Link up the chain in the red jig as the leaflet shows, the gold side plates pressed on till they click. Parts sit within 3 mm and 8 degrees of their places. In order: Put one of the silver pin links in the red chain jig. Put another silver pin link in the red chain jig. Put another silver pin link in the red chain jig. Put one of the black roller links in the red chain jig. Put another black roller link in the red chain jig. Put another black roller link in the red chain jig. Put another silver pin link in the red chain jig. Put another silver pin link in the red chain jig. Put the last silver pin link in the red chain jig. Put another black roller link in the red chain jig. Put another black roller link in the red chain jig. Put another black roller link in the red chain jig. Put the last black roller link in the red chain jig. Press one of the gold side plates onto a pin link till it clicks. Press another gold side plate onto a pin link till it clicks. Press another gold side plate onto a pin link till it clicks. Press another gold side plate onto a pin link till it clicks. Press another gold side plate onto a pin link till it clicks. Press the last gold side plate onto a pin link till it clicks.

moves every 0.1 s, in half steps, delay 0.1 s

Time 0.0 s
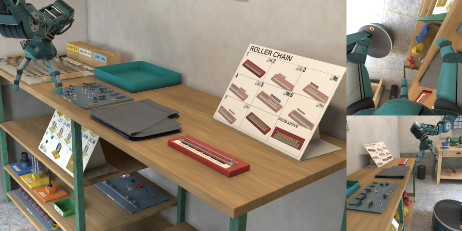C519 R396601603500600500592500538148t500416653i573542653m427542653e400542544

hold
B500500502
B501500508
B501500517
B502500526
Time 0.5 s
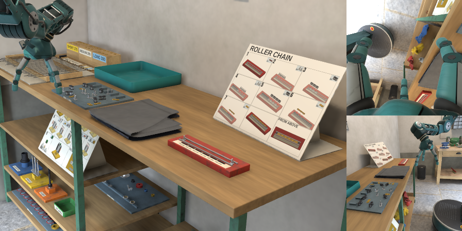C519 R394601603500600500592500539148t500416653i573542653m427542653e400542545

R498500501 B502500534
B503500542
B503500550
B504500557
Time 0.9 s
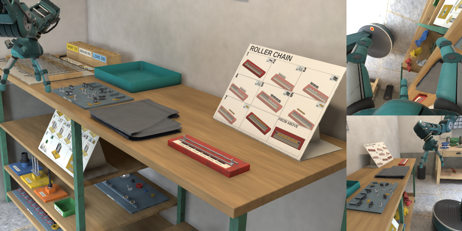C519 R382601605500600500587500549148t500416653i573542653m427542653e394542548

R497500499 B505500563
B505500568
B505500573
B505500578
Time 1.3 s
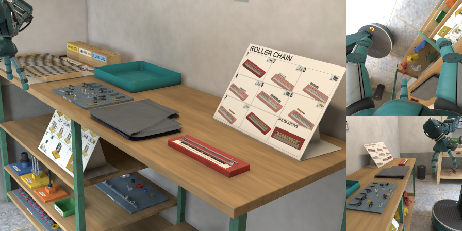C519 R360601606500600500577500564148t500416653i573542653m427542653e384542551

B506500581
B506500584
B506500586
B506500587
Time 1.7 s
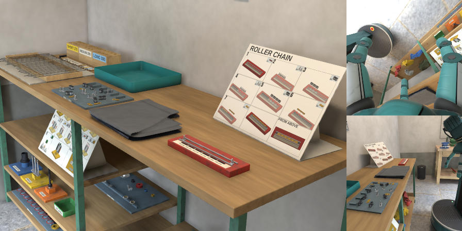C519 R332601601500600500559500580148t500416653i573542653m427542653e369542553

B506500587
B506500586
B506500584
B506500581
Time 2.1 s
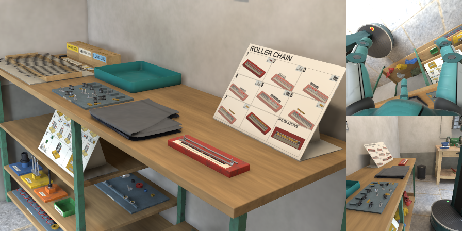C519 R306601589500600500538500593148t500416653i573542653m427542653e353542552

B506500578
B506500574
B505500570
B505500564
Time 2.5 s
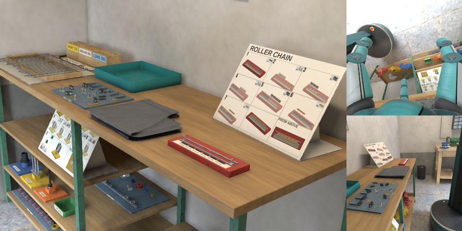C519 R286601573500600500516500599148t500416653i573542653m427542653e339542547

B504500556
B504500549
R502500501 B503500542
B503500534
